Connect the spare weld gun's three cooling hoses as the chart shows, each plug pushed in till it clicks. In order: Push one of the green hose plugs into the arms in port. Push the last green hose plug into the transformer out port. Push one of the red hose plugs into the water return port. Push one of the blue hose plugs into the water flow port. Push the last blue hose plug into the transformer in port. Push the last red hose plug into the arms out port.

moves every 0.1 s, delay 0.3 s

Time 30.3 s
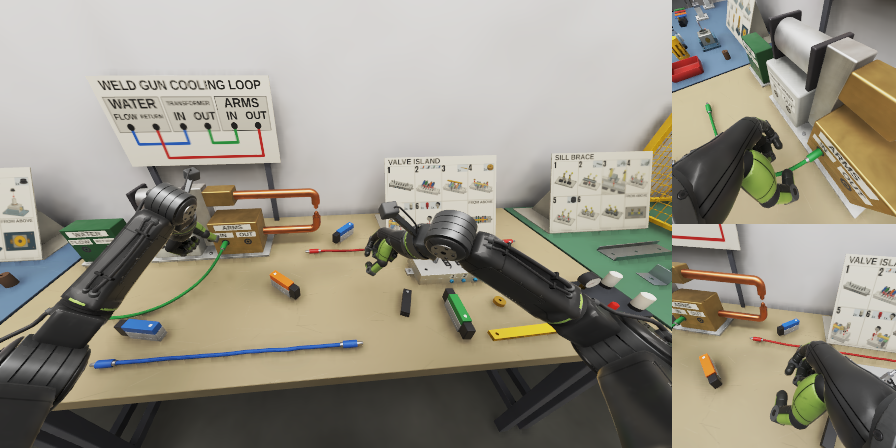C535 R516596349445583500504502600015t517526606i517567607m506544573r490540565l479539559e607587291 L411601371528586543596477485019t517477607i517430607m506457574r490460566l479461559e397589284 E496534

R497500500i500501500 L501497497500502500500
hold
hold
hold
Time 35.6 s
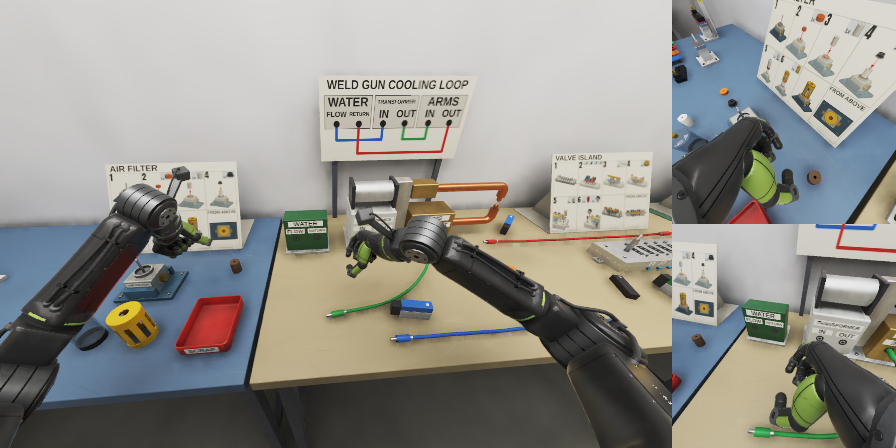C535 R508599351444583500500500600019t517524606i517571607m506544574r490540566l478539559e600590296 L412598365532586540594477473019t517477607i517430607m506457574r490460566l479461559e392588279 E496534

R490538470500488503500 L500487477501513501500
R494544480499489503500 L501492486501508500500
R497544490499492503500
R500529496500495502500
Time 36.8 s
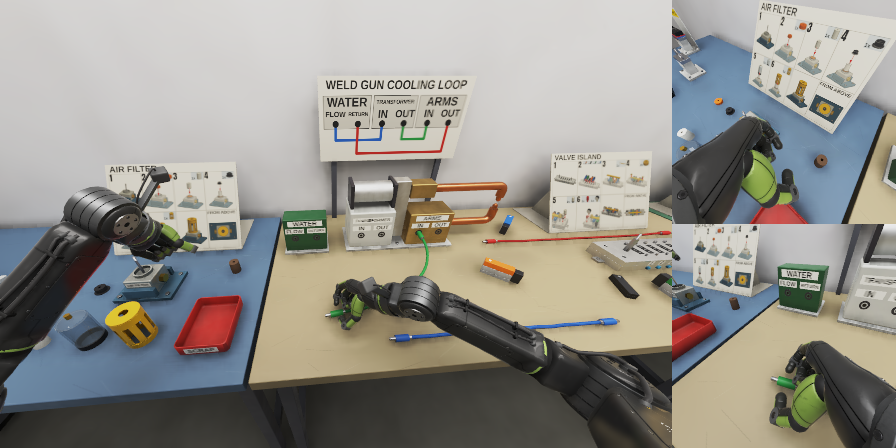C535 R501625335441580485476500597019t517524606i517571607m506544574r490540566l478539559e604603284 L411593355539585535586480454019t517477607i517430607m506457574r490460566l479461559e384588270 E496534

R502516502501501498500t500503499i500497499m500500499e499502499
R501511500t500499500i500500501m500500501e500501500
Rt500502500i500497500m500500499e499501500
Rt501505499i501495499m500500497r500501498l500501498
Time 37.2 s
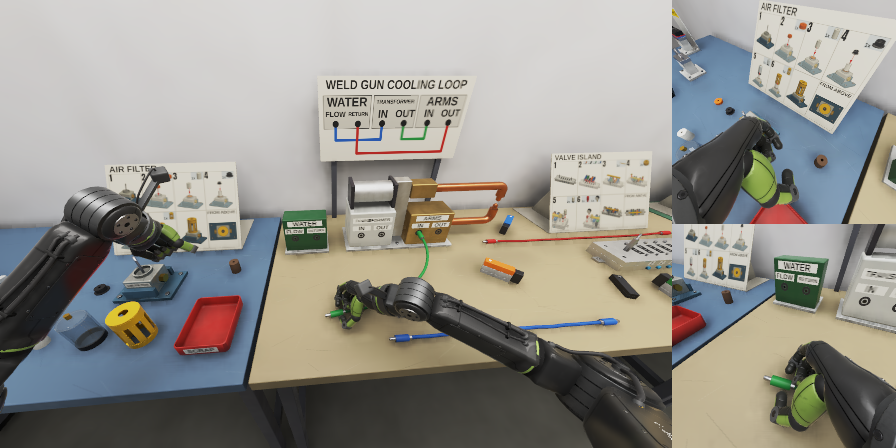C535 R502630338444582487477500597016t517525606i517569607m506543574r490540566l478539559e603604284 L411593355539585535587479454019t517477607i517430607m506457574r490460566l479461559e384588270 E496534

Rt501504500i501495500m500500501r500500501l500500501
Rt501503501i501496501
Ri500496501
Rt500502500i500495500
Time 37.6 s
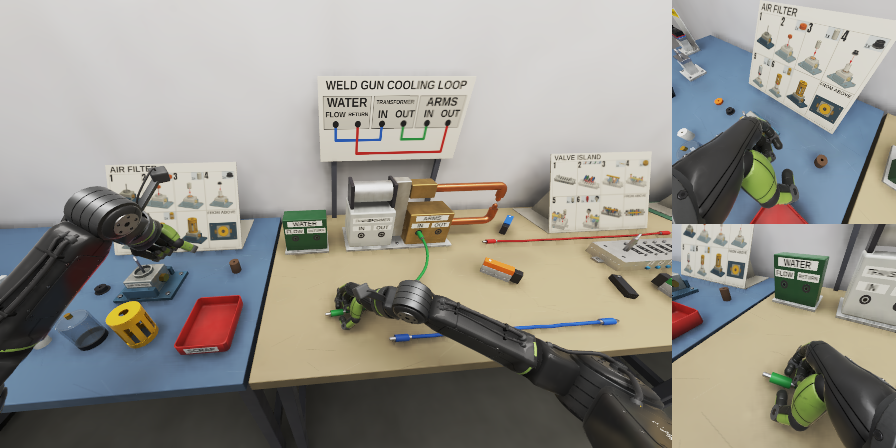C535 R502632338445583488477499597011t517528605i518565607m506543572r490540564l478540558e602604284 L411593355539585535587480454019t517477607i517430607m506457574r490460566l479461559e384588270 E496534

Rt500503500i500497500
Rt500504500i500501500
hold
Rt500499499i500498499
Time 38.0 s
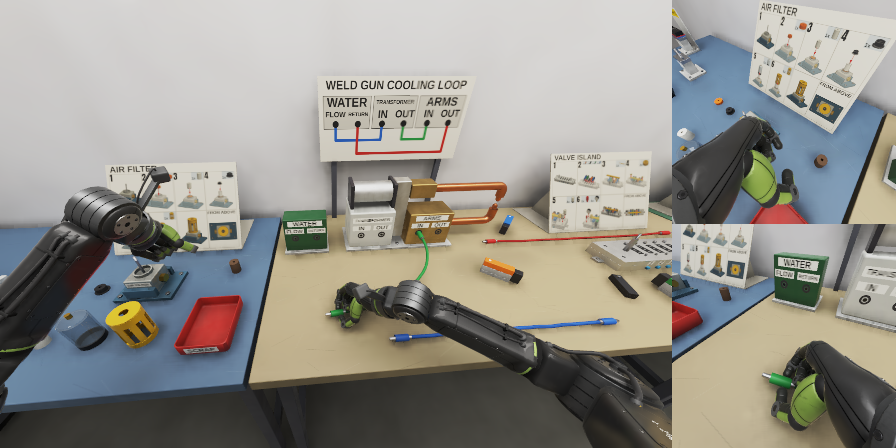C535 R502631338445583488477499597006t518531606i518561608m506543574r490540565l479539559e602604285 L411593355539585535586480454019t517477607i517430607m506457574r490460566l479461559e384588270 E496534

Rt500501498i500495498m500500499r500501500l501500500
Rt500504497i501492497m500500497r500500497l501501498
Rt501507497i502492496m500500497
Ri502492496m500500497r500500497l500500498
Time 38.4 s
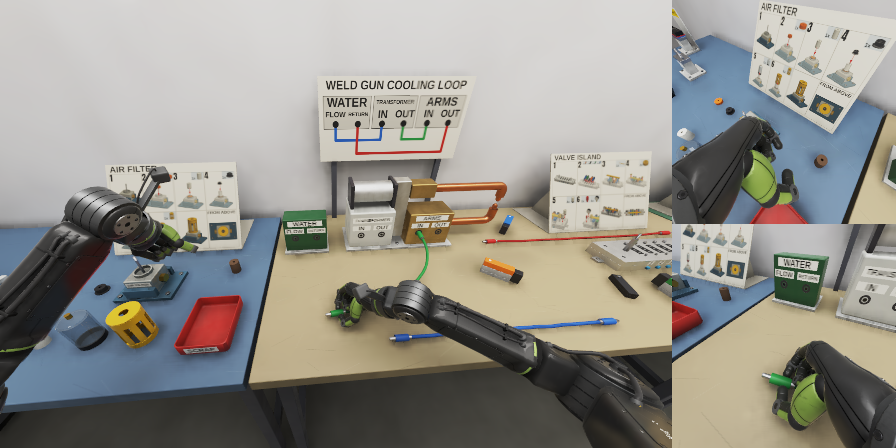C535 R502631338445583488477499597005t518532606i518561608m506543574r490540565l479539559e602604285 L411593355539585535587479454019t517477607i517430607m506457574r490460566l479461559e384588270 E496534

Ri501493497m500500497r500500497l500500498
Rt501507497m500500497l500500498
Rt500507497i501493497m500500497r500500497l500501498
Rt500507497m500500497l500501498
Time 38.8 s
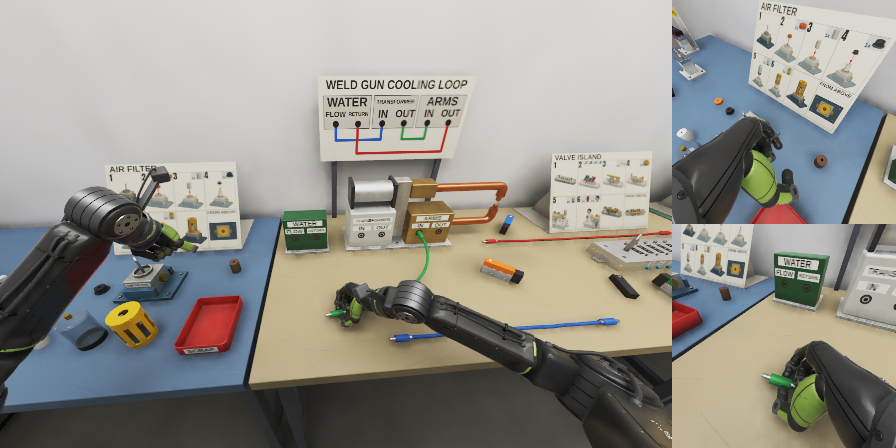C535 R502632338445583488477499597003t518533606i519559607m506543570r490540562l479540556e602604284 L411593355539585535586479454019t517477607i517430607m506457574r490460566l479461559e384588270 E496534

R501498499t500510496i502490495m500500497r500501497l500501498 L501498497500501500500
R498488504499502499500t501517492i503484491m500501498l500501498 L500494490501505501500
R493478512498505498500t502520488i504481487m500501498 L500490483501510501500
R484474524498510498500t503521488i504480487r500501499l500501499 L500486475501515501500
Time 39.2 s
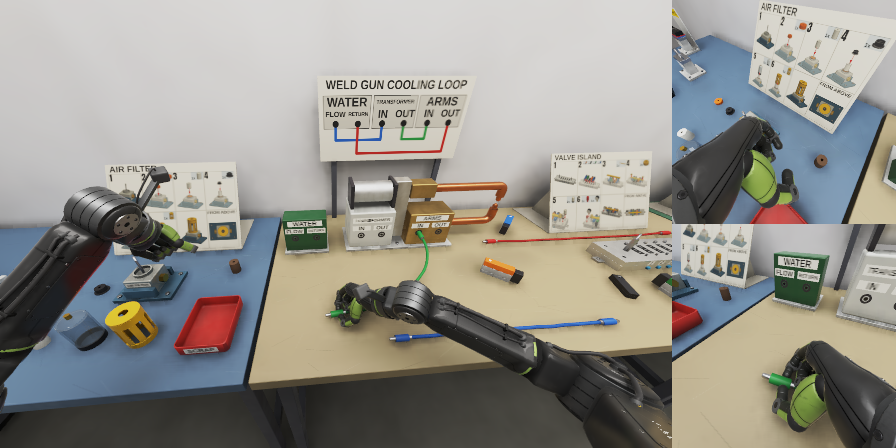C535 R502632338445583488477499597003t518534606i519559607m506543566r490540559l479541554e602604284 L411593355539585535586479454019t517477607i517430607m506457574r490460566l479461559e384588270 E496534

R478476534498514498500m500501499l500500499 L500484469502518501500
R475482540498516499500m500501499r499501499l500500499 L500482467502518501500
R475487542498518499500t503521487r499501499 L500482468502519501500
R476490541498519498500e453491524 L501482469502519501500e484483467
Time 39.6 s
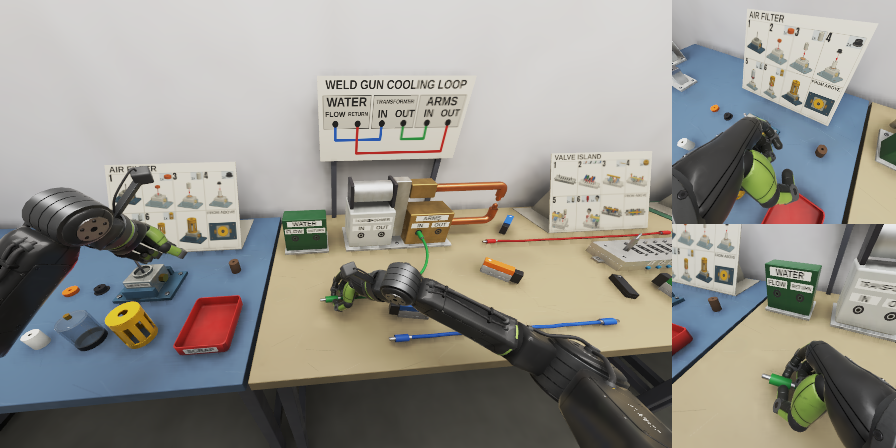C535 R497624346446584491488503599002t517534606i518558608m506544564r490541557l478542552e596603290 L411588347543586529578482440019t517477607i517430607m506457574r490460566l479461559e380586264 E496534

R479491539499519498500e455488521 L501483470502518501500e486482468
R487492535499520499500e462488516 L501486475501514501500
R497492531498520499500 L501490482500510501500
R510492525498519499500 L502494490
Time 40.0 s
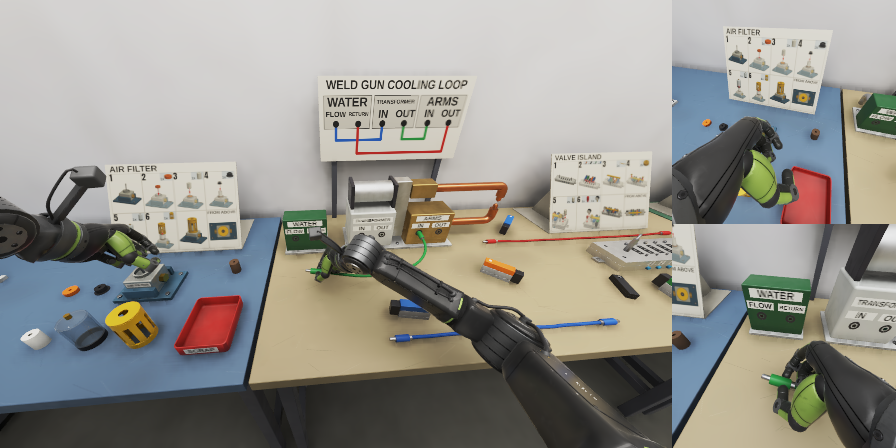C535 R487619364447584501514508599003t517534606i519558608m506545563r490542556l478542551e577600302 L412581333548586519559485420019t517477607i517430607m506457574r490460566l479461559e373580250 E496534

R521492520498519500500 L502498497500502500500
R533492514498520500500
R540492509498519500500 L501498499
R546492506499519500500
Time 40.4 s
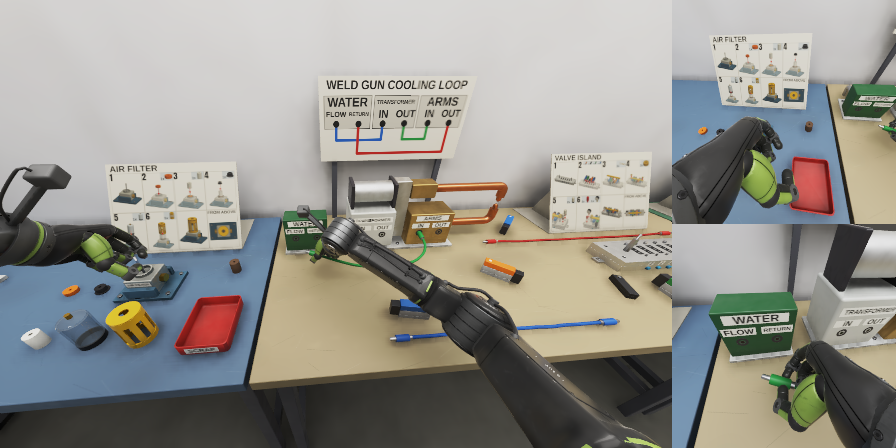C535 R487616377450585512541511590003t517534606i519558608m506545563r490542556l478542551e564595308 L412578326549586514548486414019t517477607i517430607m506457574r490460566l479461559e370576242 E496534

R548492504499519501500e519498498
R549492504499519502500e521497497
R549492504499518503500
R548493504499518502500
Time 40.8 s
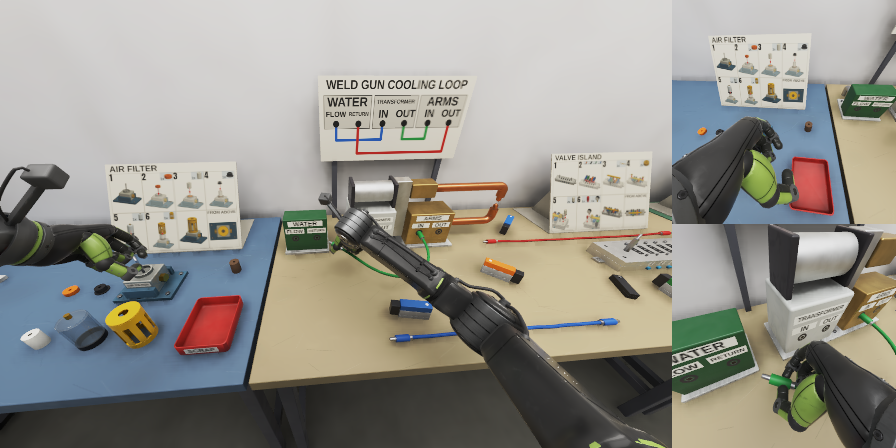C535 R505613382454586524565514574003t517534606i519558608m506545563r490542556l478542551e568594307 L412578326549586514548486413019t517477607i517430608m506457574r490460566l479461559e370576242 E496534

R545495503499519502500
R540497503498519502500 L501499499
R535499502497518501500
R527503501496518500500e499495503
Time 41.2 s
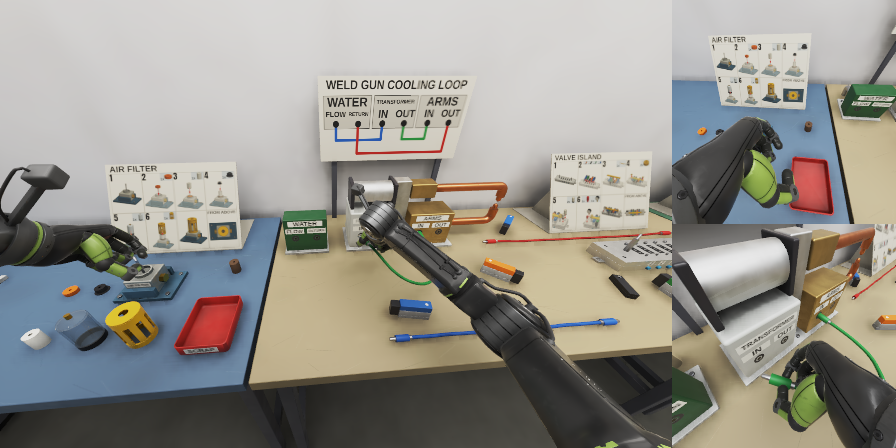C535 R526610384459584535583518553003t517534606i519558608m506545563r490542556l478542551e577594306 L412578326549586514548486413019t517477607i517430607m506457574r490460566l479461559e370576242 E496534

R519507500495518500500
R511512500495519501500
R506514500496518501500
R503513503497514502500
